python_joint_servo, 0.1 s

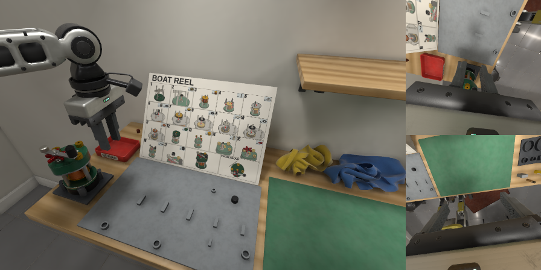R joints 131 64 -98 100 -66 115 -140, 370 -330 362, 0 0 -100, 0 -100 0, 110. L joints 116 61 -111 101 102 -90 -55, 438 316 200, 0 1 -100, -100 3 0, 29. Torso joints 417. Base. Head 13 36. Camera 126 20 481, 79 18 -58, 23 -97 0
right.servo_j([2.291, 1.122, -1.705, 1.750, -1.151, 2.016, -2.439])
right.gripper.move(0.110)
left.servo_j([2.019, 1.066, -1.940, 1.757, 1.779, -1.568, -0.952])
left.gripper.move(0.029)
torso.move(0.417)
base.move(0.000, 0.000, 0.000)
head.move(0.229, 0.621)

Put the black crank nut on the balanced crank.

right.servo_j([2.291, 1.122, -1.705, 1.749, -1.151, 2.016, -2.440])
left.servo_j([1.971, 0.943, -1.904, 1.768, 1.797, -1.521, -0.829])
